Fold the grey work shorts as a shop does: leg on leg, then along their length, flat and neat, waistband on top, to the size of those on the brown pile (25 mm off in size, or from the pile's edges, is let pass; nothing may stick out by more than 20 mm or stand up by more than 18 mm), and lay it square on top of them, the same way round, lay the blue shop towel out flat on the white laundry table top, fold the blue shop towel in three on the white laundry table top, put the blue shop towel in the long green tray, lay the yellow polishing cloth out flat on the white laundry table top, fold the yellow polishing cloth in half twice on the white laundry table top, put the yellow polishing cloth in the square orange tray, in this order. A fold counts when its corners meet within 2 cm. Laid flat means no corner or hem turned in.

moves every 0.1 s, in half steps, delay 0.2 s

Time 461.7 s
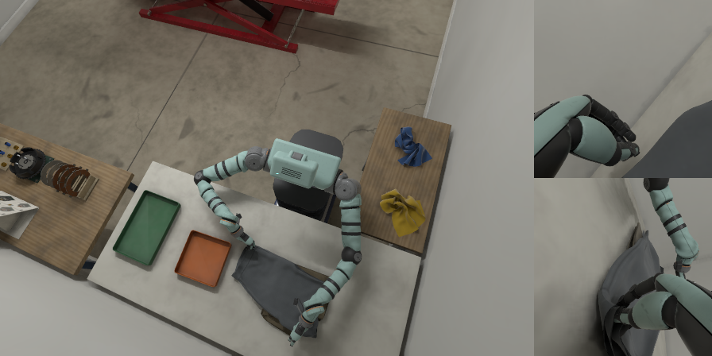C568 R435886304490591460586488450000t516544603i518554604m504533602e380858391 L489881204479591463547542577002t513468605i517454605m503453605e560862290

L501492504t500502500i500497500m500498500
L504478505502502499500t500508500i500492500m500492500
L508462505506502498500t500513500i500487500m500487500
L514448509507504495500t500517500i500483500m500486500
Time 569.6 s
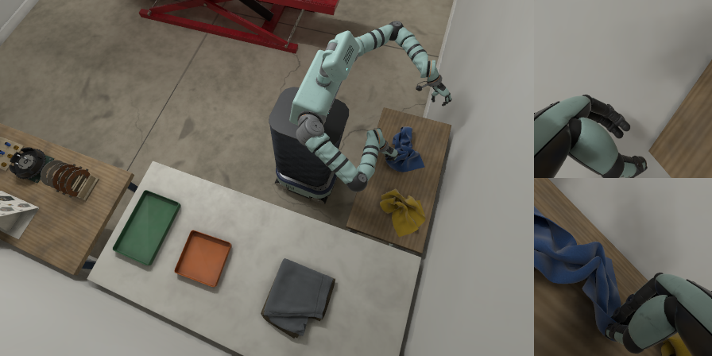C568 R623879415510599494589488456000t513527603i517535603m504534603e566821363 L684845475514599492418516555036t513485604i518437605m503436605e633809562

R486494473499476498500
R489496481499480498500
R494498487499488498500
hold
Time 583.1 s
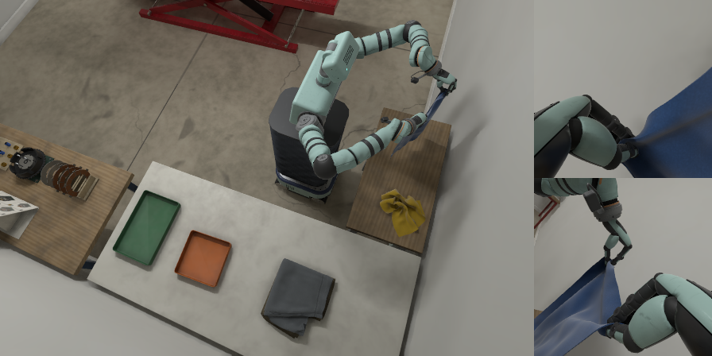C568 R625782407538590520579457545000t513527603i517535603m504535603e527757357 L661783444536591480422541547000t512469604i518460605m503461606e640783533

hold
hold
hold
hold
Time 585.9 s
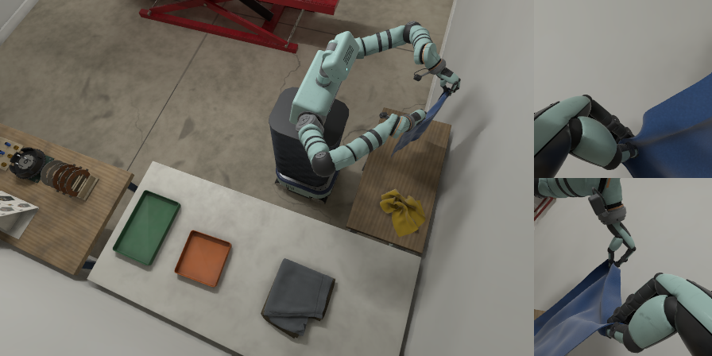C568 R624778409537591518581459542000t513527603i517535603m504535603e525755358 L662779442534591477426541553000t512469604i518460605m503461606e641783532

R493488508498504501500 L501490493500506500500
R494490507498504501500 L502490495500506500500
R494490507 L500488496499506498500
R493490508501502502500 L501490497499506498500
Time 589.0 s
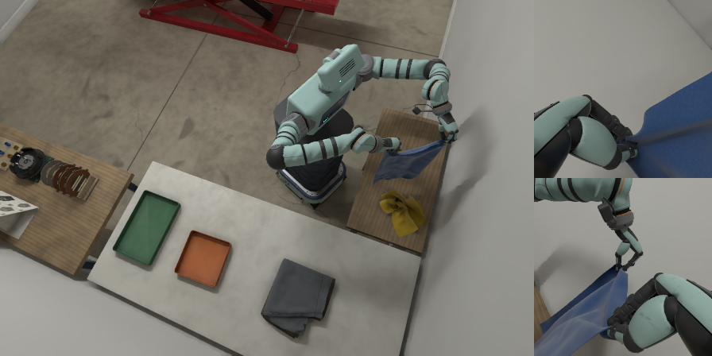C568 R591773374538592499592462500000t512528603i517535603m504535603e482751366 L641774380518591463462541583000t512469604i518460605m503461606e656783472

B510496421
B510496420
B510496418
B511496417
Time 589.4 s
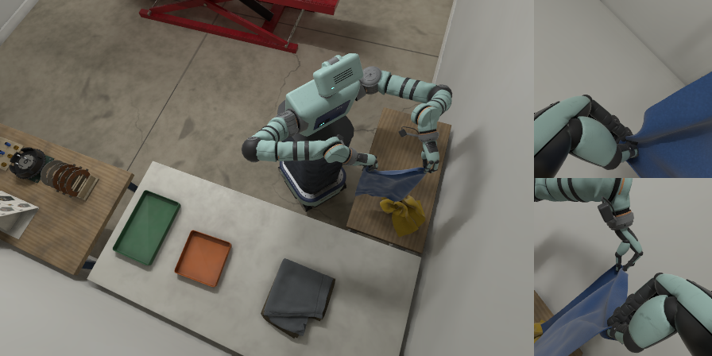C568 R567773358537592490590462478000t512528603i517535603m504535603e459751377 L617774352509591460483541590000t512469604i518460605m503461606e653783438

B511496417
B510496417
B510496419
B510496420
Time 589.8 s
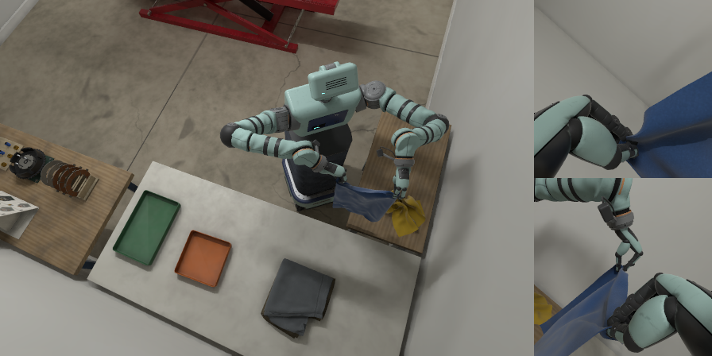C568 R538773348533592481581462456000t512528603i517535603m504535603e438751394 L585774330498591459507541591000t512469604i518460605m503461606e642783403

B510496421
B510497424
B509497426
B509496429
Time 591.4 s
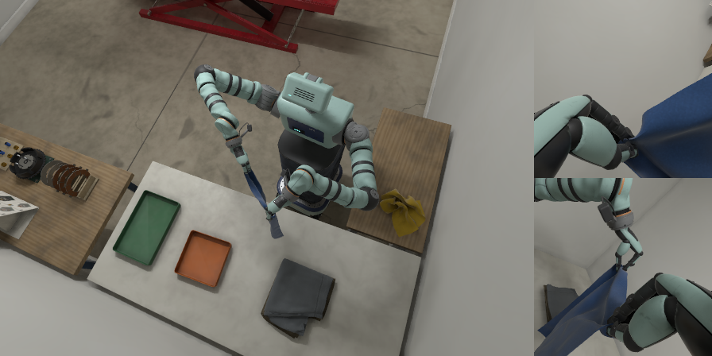C568 R451773363511592464529462412000t513529603i517535603m504535603e410751465 L473774318471591471567541562000t511469604i518461605m503461606e565783332

hold
hold
hold
hold
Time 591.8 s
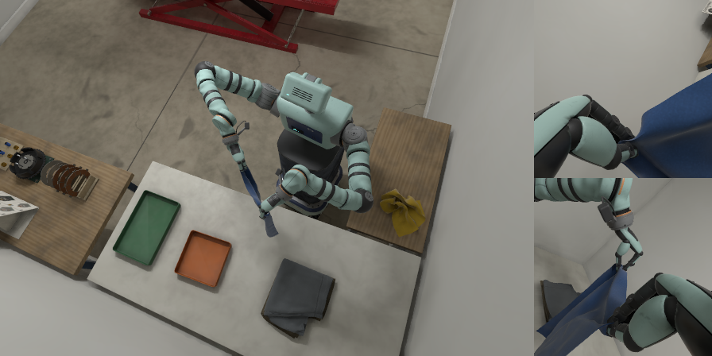C568 R448773366510592463526462411000t513529603i517535603m504535603e411751468 L469774319470591472569541560000t511469604i518461605m503461606e561783331

hold
hold
hold
hold
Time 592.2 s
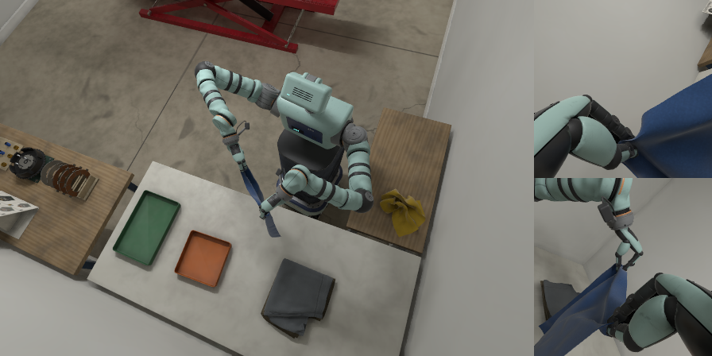C568 R448773365510592463526462411000t513529603i517535603m504535603e411751468 L469774319470591472569541560000t511469604i518461605m503461606e561783331

hold
hold
hold
hold
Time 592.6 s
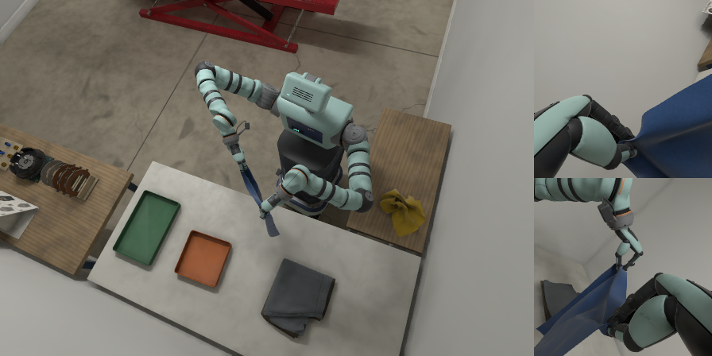C568 R449773365510592463526462411000t513529603i517535603m504535603e411751468 L469774319470591472569541560000t511469604i518461605m503461606e561783331

hold
hold
hold
hold
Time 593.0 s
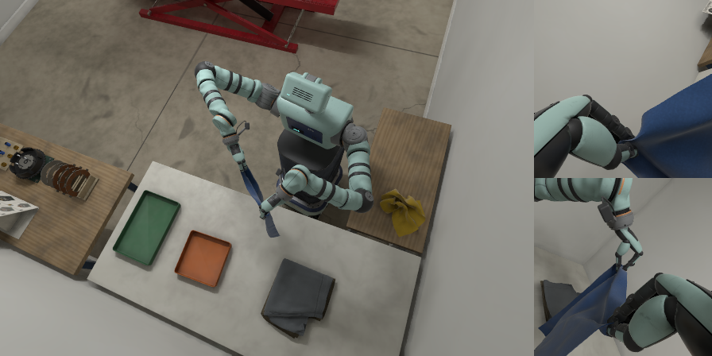C568 R448773365510592463526462411000t513529603i517535603m504535603e411751468 L469774319470591472569541560000t511469604i518461605m503461606e561783331

hold
hold
hold
hold
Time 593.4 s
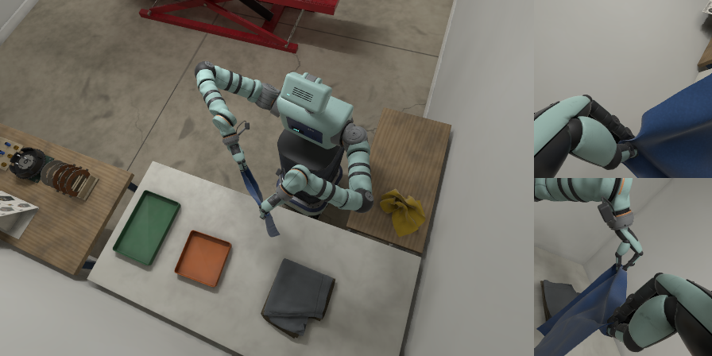C568 R448773365510592463526462411000t513529603i517535603m504535603e411751468 L469774319470591472569541560000t511469604i518461605m503461606e561783331

hold
hold
hold
hold
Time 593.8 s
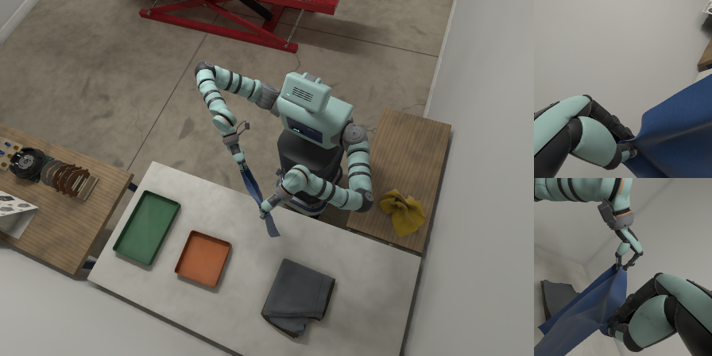C568 R448773365510592463526462411000t513529603i517535603m504535603e411751468 L469774319470591472569541560000t511469604i518461605m503461606e561783331

hold
hold
hold
R509502499500502500500 L501502497500502500500
R517508494500504500500 L498506492500506500500
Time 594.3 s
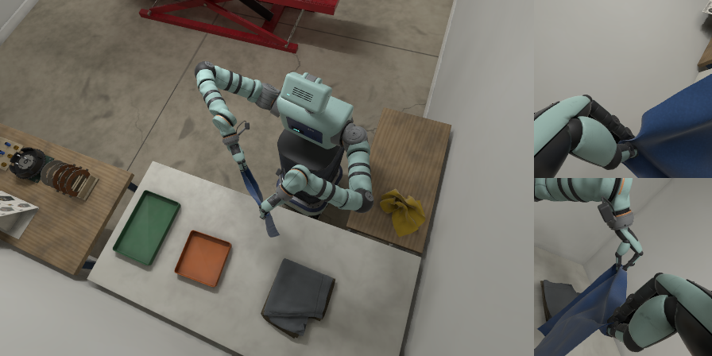C568 R448773365510592463526462411000t513529603i517535603m504535603e411751468 L469774319470591472569541560000t511469604i518461605m503461606e561783331

R527512486503506501500 L499510487500510500500
R534514482503508501500 L499512482500512500500
R535512484503510501500 L498512480498512501500
R533512485503510501500 L497514483499512503500
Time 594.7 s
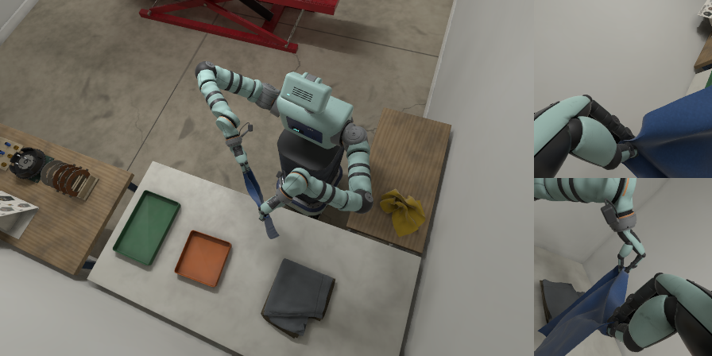C568 R452775364509593464524463410000t513529603i517535603m504535603e412748465 L468776317469591474572541557000t511469604i518461605m503461606e562785330

R531514486501508502500 L493514485501512502500
R530514489501508502500 L493514485500512500500
R529514487503508501500 L495516484500512500500
R531516486503508501500e523486465 L495514484498512501500
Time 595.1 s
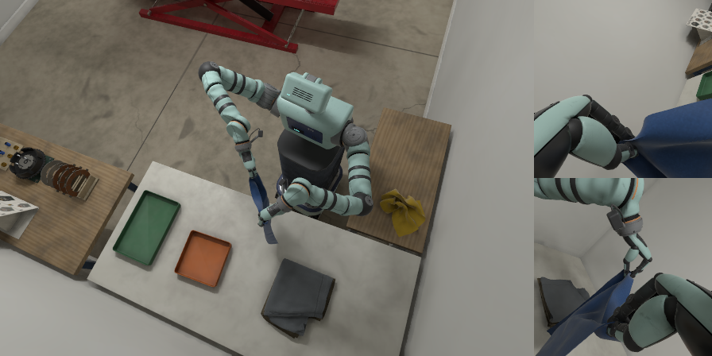C568 R459779359506594465518465408000t513529603i517535603m504535603e418743460 L467779313466591477576541550000t511469604i518461604m503461606e562790329

R533516485503508501500 L495514484498512501500
R535514484503508501500 L496512486500512500500
R533512485501510502500e526492466 L496514486500512500500
R531512486500510500500 L496514486500510500500
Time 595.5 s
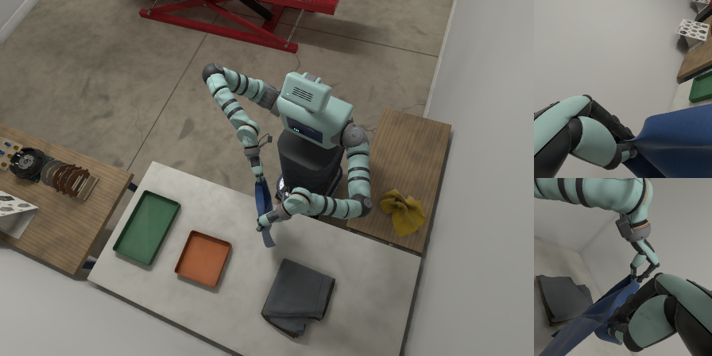C568 R465783356504594467512467406000t513529603i517535603m504535603e424739454 L466783309464591480581542542000t511469604i518461604m503461606e562794329

R531512486502508499500e520498464 L496514486500510500500
R529512487503508501500 L496512486498512501500
R529512487503508501500 L494512487500512500500
R530512489503508501500 L494512487500512500500
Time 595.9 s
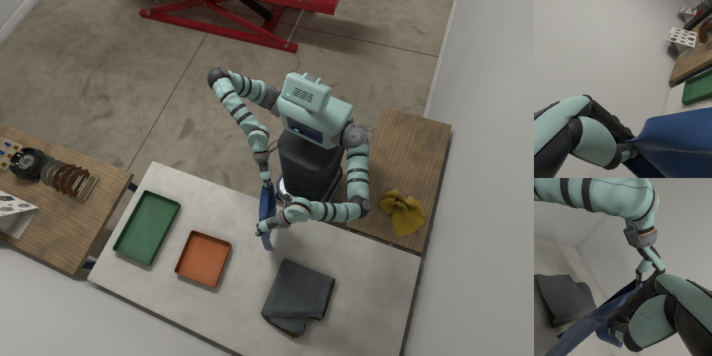C568 R472786352501595469506468405000t513529603i517535603m504535603e430737446 L465787305463591483584541535000t511469604i518461604m503461606e561798329

R524510493500506500500 L497510490498510501500
R516506495500504500500 L499508494500506500500
R509502499 L499502498
hold
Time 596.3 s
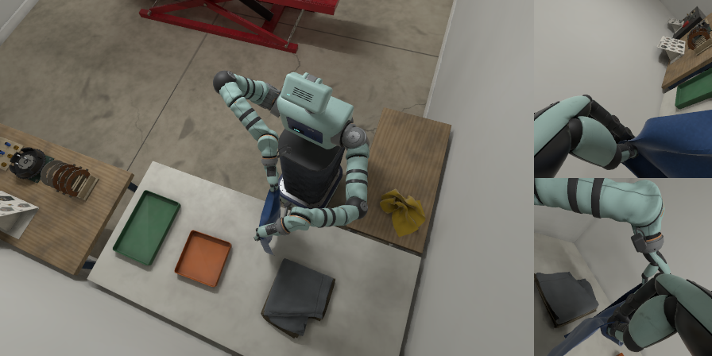C568 R478789349499595470500470405000t513529603i517535603m504535603e436735441 L464790302461591486587542528000t511469604i518461604m503461606e559801329

hold
hold
hold
hold
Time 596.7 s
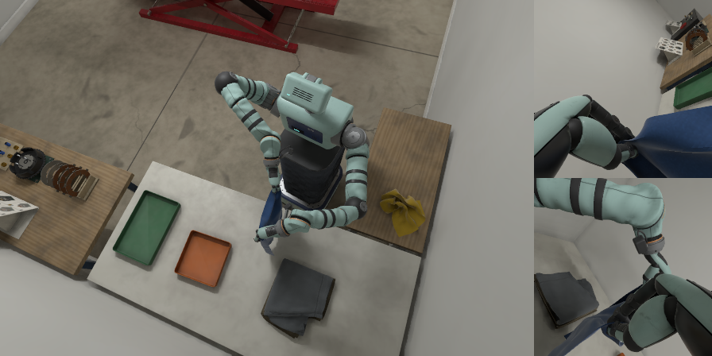C568 R479790348499596471500471404000t513529603i517535603m504535603e438735439 L463791301461591487587541527000t511469604i518461604m503461606e559801329

hold
R498498504 L498496504
L496496505
R499496505
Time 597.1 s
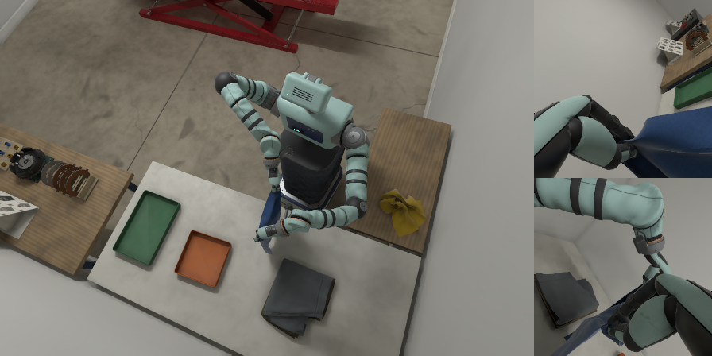C568 R479790348499596471500471404000t513529603i517535603m504535603e438735439 L463791301461591487587541527000t511469604i518461604m503461606e559801329

hold
hold
hold
R499498503
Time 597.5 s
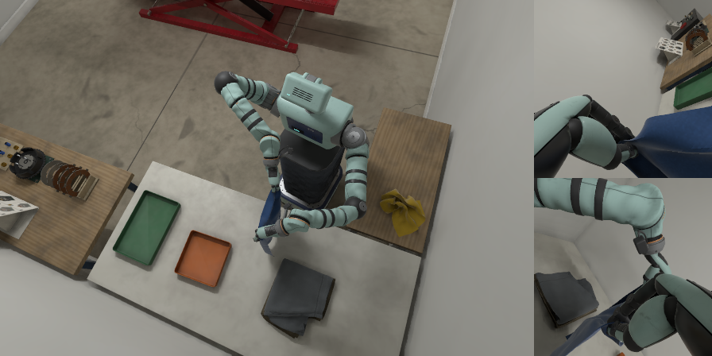C568 R479790348499596471500471404000t513529603i517535603m504535603e437735440 L463791301461591487587541527000t511469604i518461604m503461606e558801329

hold
hold
hold
hold
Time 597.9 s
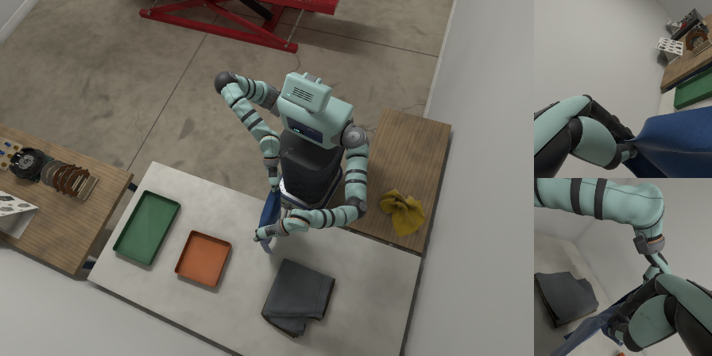C568 R479790348499596471500471404000t513529603i517535603m504535603e437735440 L463791301461591487587541527000t511469604i518461604m503461606e558801329

hold
R492500510500502500500 L490500511500502500500
R482504516 L480506517
R469510519500502500500 L470512520
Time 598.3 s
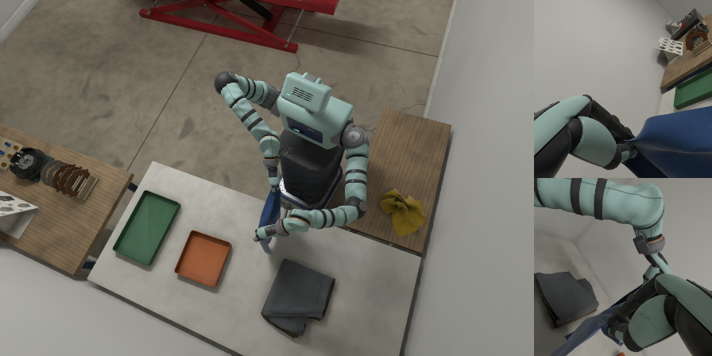C568 R479790348499596471500471404000t513529603i517535603m504535603e437735440 L463791301461591487587541527000t511469604i518461604m503461606e558801329

R461516521500502500500 L464516522500502500500
R460520522500502500500 L460518522500504500500
R461522521 L460520522
R461526521503502501500e473512514 L464524522499502498500
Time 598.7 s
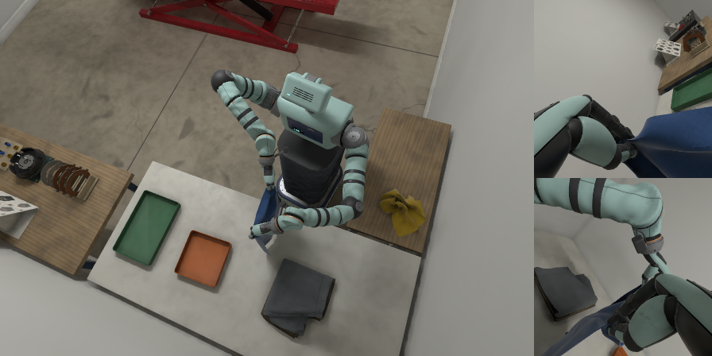C568 R473793352499596470498470404000t513529603i517535603m504535603e433736443 L457794305461591488588541526000t511469604i518461604m503461606e554802330

R460530519 L466526521499504498500
R462530518 L468528520
R464532517502502499500 L466530521500502500500
R465532516 L465530519
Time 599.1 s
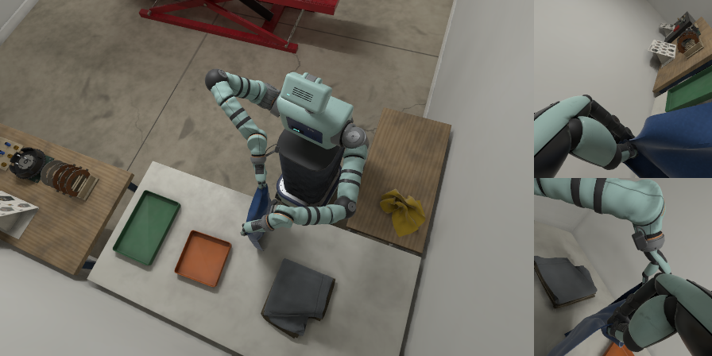C568 R464799356498596471497471404000t513529603i517535603m504535603e426739447 L448800309462592489589540523000t511469604i518461604m503461606e548804331

R465528516503502501500 L463530516500502500500
R465528516501504502500 L465532516499504498500
R466530518 L466534518
R469528519503502501500 L465532519500502500500
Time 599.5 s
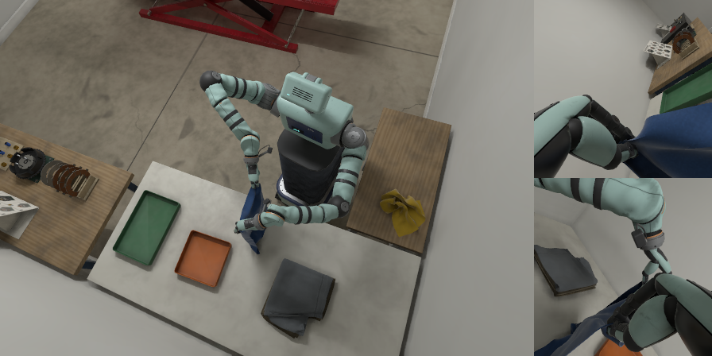C568 R456806359498596472496472404000t513529603i517535603m504535603e419744450 L440808312462592490589540522000t511469604i518461604m503461606e542808333

R468530520503502501500 L463530520
R468532520500504500500e478522513 L467530515500502500500
R468530520 L471528513
R473524514503502501500 L477520512499502498500
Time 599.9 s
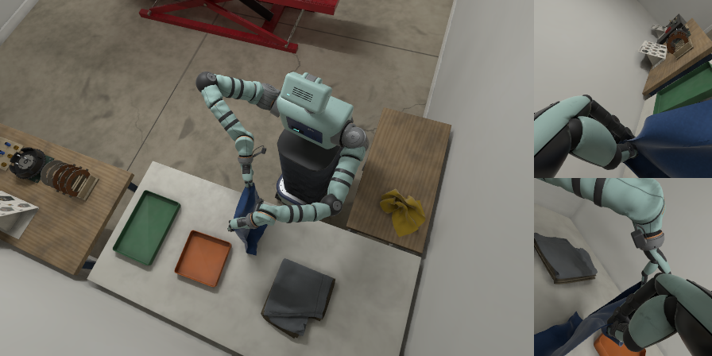C568 R448814363497596473495473404000t513529603i517535603m504535603e413749453 L432816316462592490590539521000t511469604i518461604m503461606e536811336

R485516509 L486512511
R494506506 L496504505
R501500502 L502498503
hold
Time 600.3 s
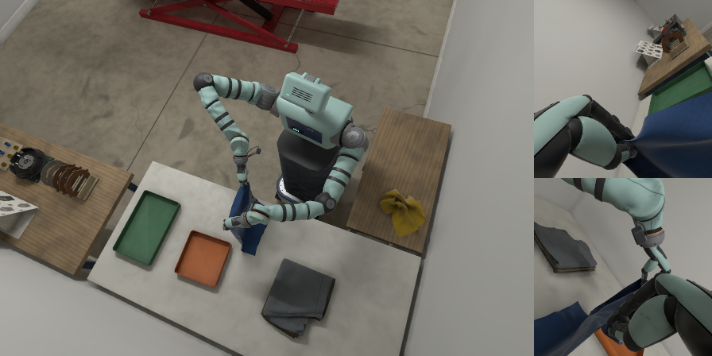C568 R442820366497597474493474404000t513529603i517535603m504535603e410753456 L426821319463593491591538519000t511469604i518461604m503461606e531813338

hold
hold
hold
hold
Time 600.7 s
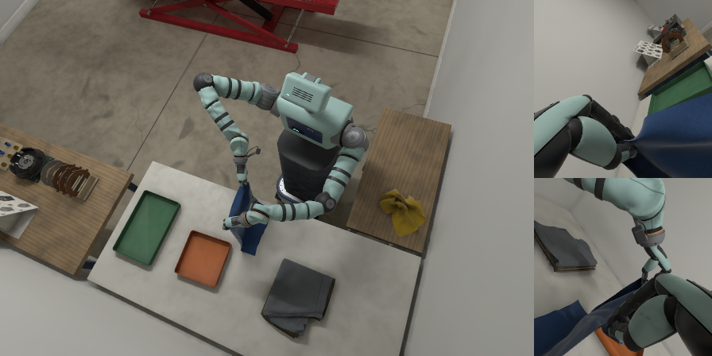C568 R441820367497597474493474404000t513529603i517535603m504535603e409753456 L426821319463593491591538519000t511469604i518461604m503461606e531813339

R504496500 L504496500
hold
hold
hold
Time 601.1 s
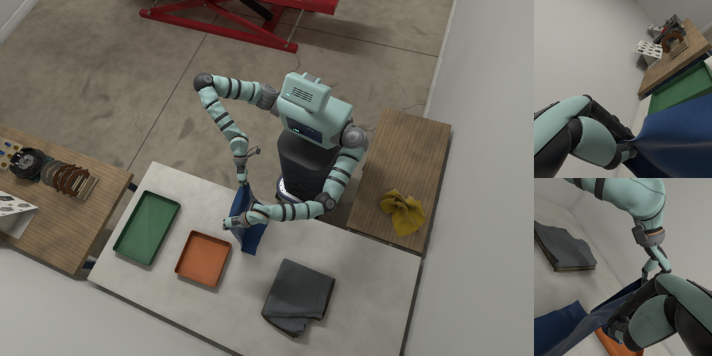C568 R442820366497597474493474404000t513529603i517535603m504535603e409753456 L426821319463593491591538519000t511469604i518461604m503461606e531813339

hold
hold
hold
hold
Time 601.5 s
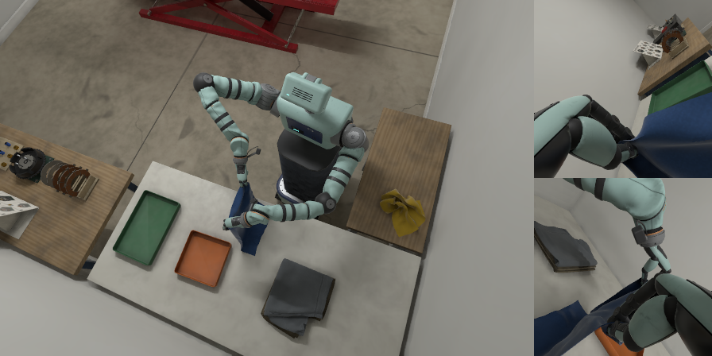C568 R442820366497597474493474404000t513529603i517535603m504535603e409753456 L426821319463593491591538519000t511469604i518461604m503461606e531813339

hold
R500498512 L498496513
R494498525 L493496523
R486498527 L484496528
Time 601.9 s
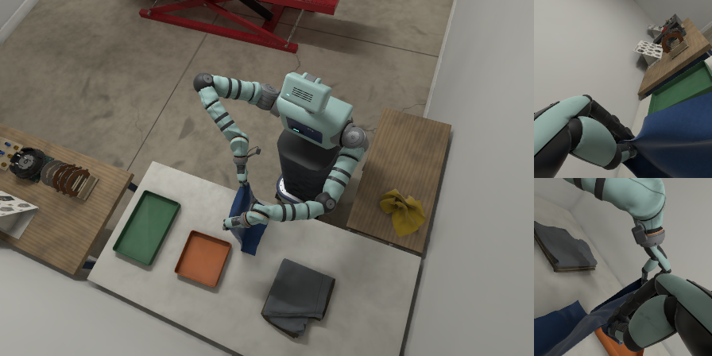C568 R442820367497597474493474404000t513529603i517535603m504535603e409753456 L426821319463593491590538519000t511469604i518461604m503461606e531813339

R481500526 L475498529
R473506521500502500500 L474504523502502499500
R470516516502502499500 L473512517
R471526510503502501500 L471522513500502500500
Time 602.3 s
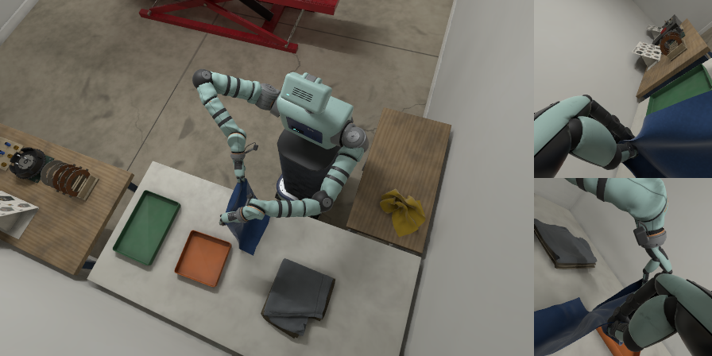C568 R438821372497596474493474404000t513529603i517535603m504535603e407755462 L421821325463593491591538519000t511469604i518461604m503461606e528813340

R473530509503502501500 L474528511499502498500
R480524510 L482526509
R487516510 L488518507
R497508507 L496508505
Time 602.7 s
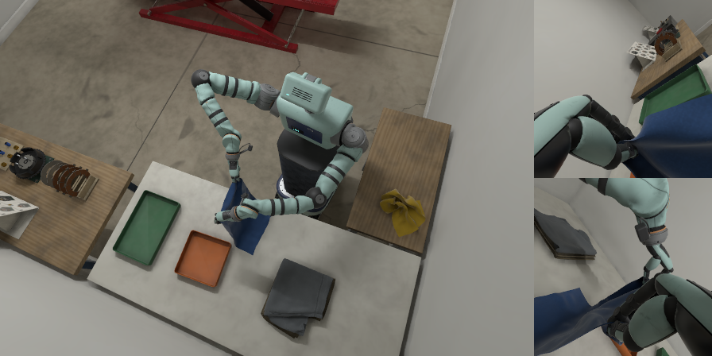C568 R431827375497597476491475403000t513530603i517535603m504535603e404760466 L414827327465593492592536518000t511469604i518461604m503461606e522813345

L504500502
hold
hold
hold
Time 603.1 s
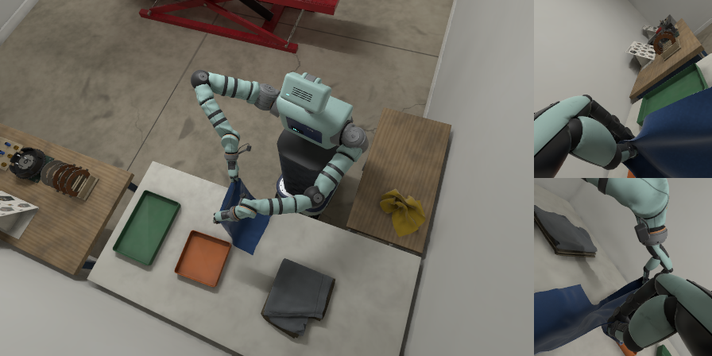C568 R429829376497597475492475403000t513530603i517535603m504535603e403762468 L413830328465593492591536518000t511469604i518461604m503461606e520814346

hold
hold
hold
hold
hold
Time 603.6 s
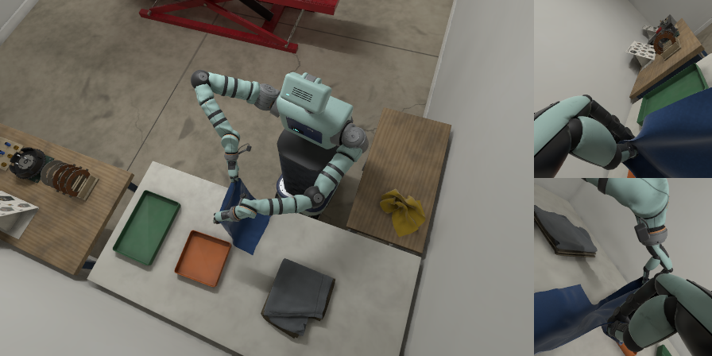C568 R430829375497597476491475403000t513530603i517535603m504535603e403762468 L413830328465593492591536518000t511469604i518461604m503461606e520814346

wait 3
L505496501
R507496500 L507496500 B501498500
R509496499 L509496499 B501497499
R506498499 L509498499 B501497499
R509498499 L512496500 B501496500
R515496498 L513496499 B501495500
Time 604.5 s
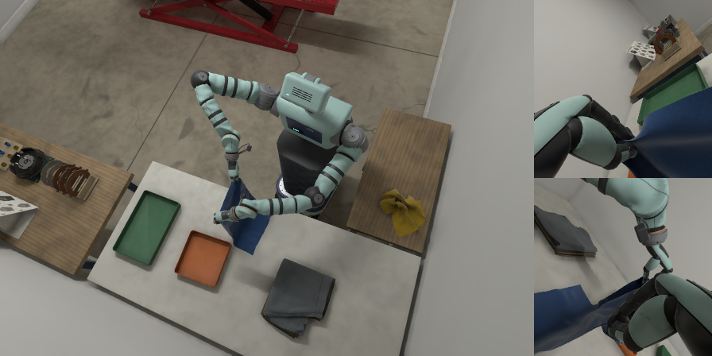C568 R430829375497597476491475403000t513530603i517535603m504535603e402762467 L413829328464593492591536518000t511469604i518461604m503461606e520814346

R517496497 L515496498 B502494500
R518496499e506490482 L518496499 B502493499
R517498497 L518498496 B502493499
R518496496 L520496497 B503492500
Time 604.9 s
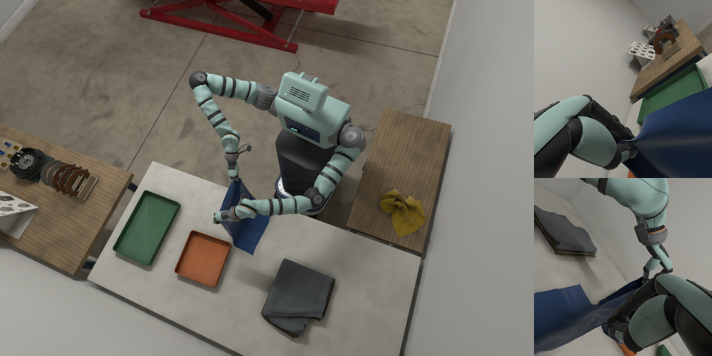C568 R430829375497597476491475403000t513530603i517535603m504535603e400762466 L413829328464593492591537517000t511469604i518461604m503461606e520815345

R521496496 L523498495 B503491500
R523498495 L525498494 B503491499
R523498495 L526496496 B503490499
R525496494 L526496496 B503489499
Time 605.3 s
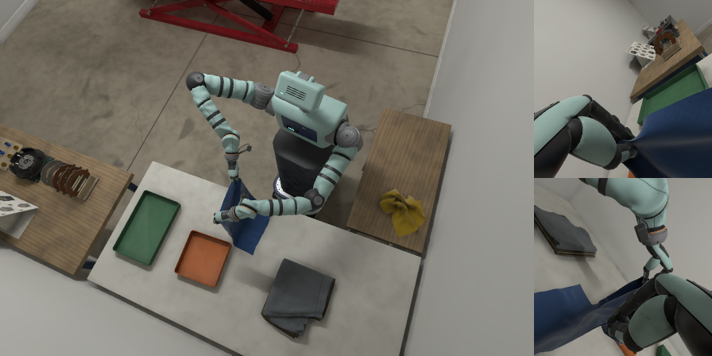C568 R430829375497597476491475403000t513530603i517535603m504535603e398760464 L413830327464593492591537517000t511469604i518461604m503461606e520816344

R526496496 L526498496 B504488499
R527498495 L529496494 B504488499
R528498492 L529496494502500499500 B504488499
R531498493 L531498493 B504487499
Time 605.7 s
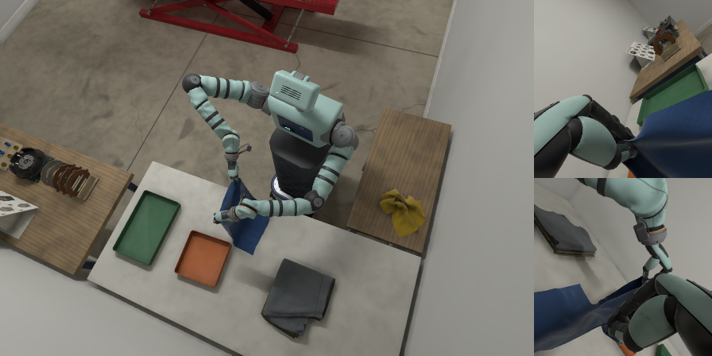C568 R429829376497597476491475404000t513530603i517535603m504535603e394759461 L413830328464593492591537517000t511469604i518461604m503461606e519818343

R532496494 L532498492 B504486499
R532496494500498500500 L532496494 B504486499
R532496494 L532496494 B505486499
R532498492e518490468 L534496493500500500500 B505485499
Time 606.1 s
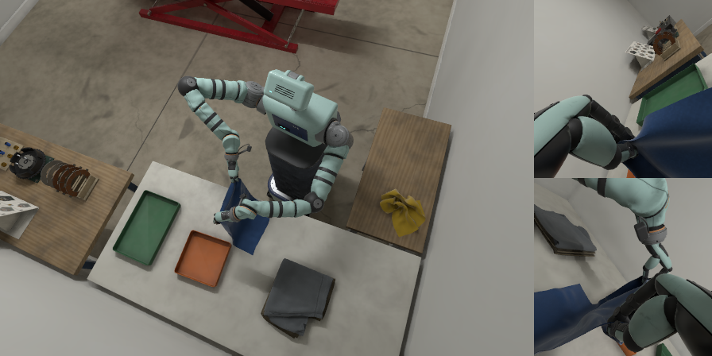C568 R430829375496597476491476403000t513530603i517535603m504535603e390757457 L413830328465593493592536517000t511469604i518461604m503461606e519820342

R532498492 L534498491 B505484499
R534498493 L535498492 B505484499
R534496493 L534496493500500500500 B505485499
R535496492 L535496492 B505484499
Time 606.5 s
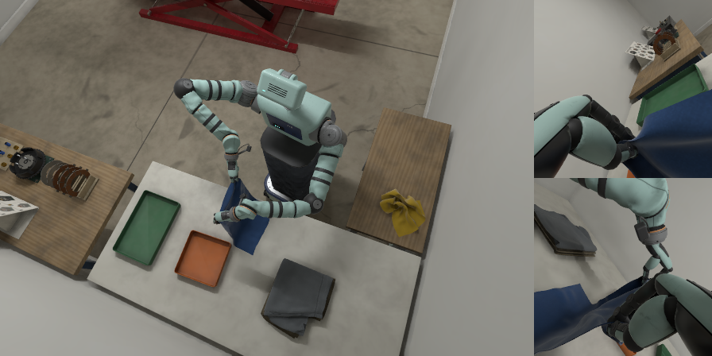C568 R429829375497597476491476403000t513530603i517535603m504535603e387755452 L413830328464593492592536517000t511469604i518461604m503461606e518821341

R537496491 L537496491 B505484499
R533498493 L535496492500498500500 B505484498
R533496493 L535498492 B505484498
R533496493 L533498493 B505484499
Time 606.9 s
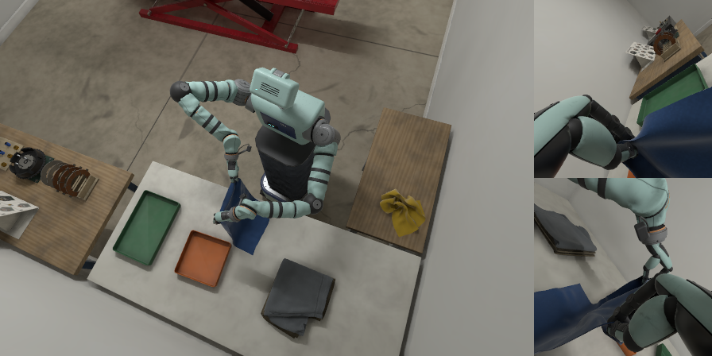C568 R429829375496597476491476403000t513530603i517535603m504535603e384754447 L413829328464593492592536517000t511469604i518461604m503461606e518822341

R535498492500498500500e527492471 L535496495 B505484499
R536498494 L535496492 B505484499
R533496493 L535496492 B505484499
R533496493 L533498493 B505484499
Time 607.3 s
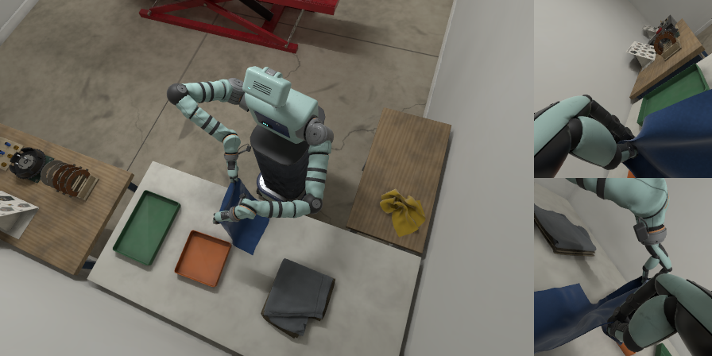C568 R429829375496597476491476403000t513530603i517535603m504535603e383752444 L413829328464593492591537518000t511469604i518461604m503461606e517823342

R532498494 L532496494 B504485499
R532498494 L533498493 B504485499
R532496494 L535496495 B505485499
R530498495 L532496494 B505485499
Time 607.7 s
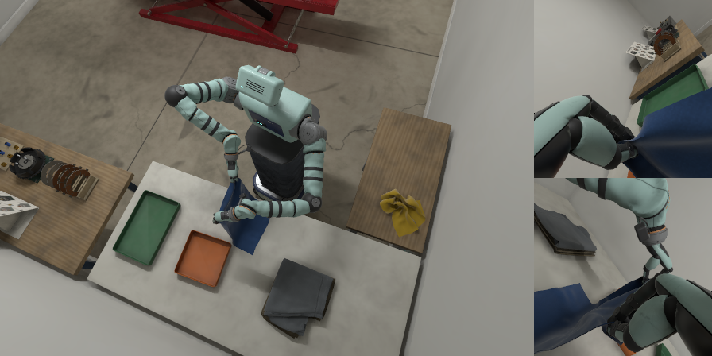C568 R429829375496597476491476403000t513530603i517535603m504535603e381751440 L413829328464593492591537517000t511469604i518461604m503461606e517823343

R527498494499498498500 L527498494 B504486499
R527496494 L527496494 B504487499
R528496496 L527496494500498500500 B504487499
R528498496 L527498494 B504487499
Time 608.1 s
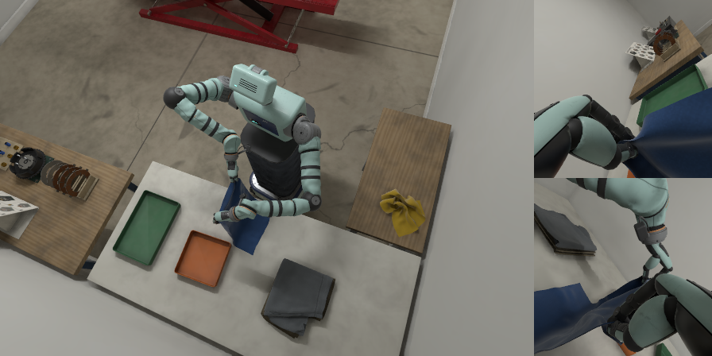C568 R429829375497597476491476403000t513530603i517535603m504535603e380750438 L413830328464593492591537517000t511469604i518461604m503461606e517823345

R526498495 L526496495 B504488499
R523496495e526496488 L524496496 B504489499
R521496496 L522498498 B503489499
R521498499 L522498497 B503489499
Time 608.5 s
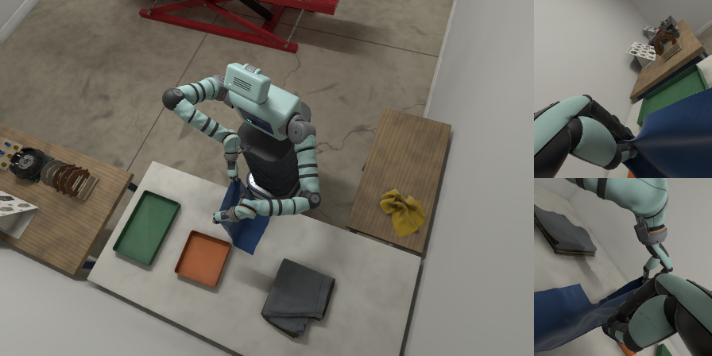C568 R429829376497597476491476403000t513530603i517535603m504535603e379750436 L412829328464593492591537518000t511469604i518461604m503461606e516823347

R519496500 L519496497499500498500 B503490499
R518496498 L518496498 B503492499
R515498497 L518496498 B503492500
R515498497 L517498496 B502493500
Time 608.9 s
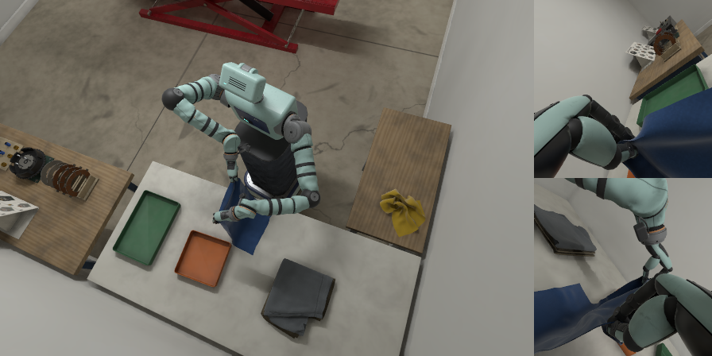C568 R429829376497597476491476403000t513530603i517535603m504535603e379749436 L412830328464593492592536517000t511469604i518461604m503461606e515823348

R513498498 L512498500 B502494499
R513496501 L511496502 B502494499
R510496501 L510496501 B501495500
R507498503 L507496500 B501496500
